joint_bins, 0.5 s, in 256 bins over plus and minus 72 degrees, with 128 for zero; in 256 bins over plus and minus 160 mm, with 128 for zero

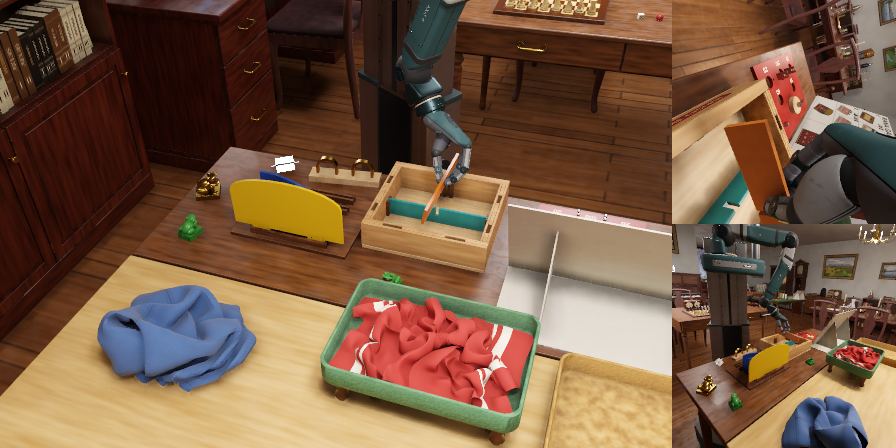R joints -84 83 123 -70 -47, 114 349 115, 47 20 -86, -49 87 -6, 0, tips 15 39 124, 20 54 125, 4 55 125. Torso joints 936. Base. Camera 1013 1203 972, -46 -64 -62, -79 61 -5

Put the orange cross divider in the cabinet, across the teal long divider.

127 125 127 139 120 2 128 128 128 128 128 128 128 128 128 128 128 128 128
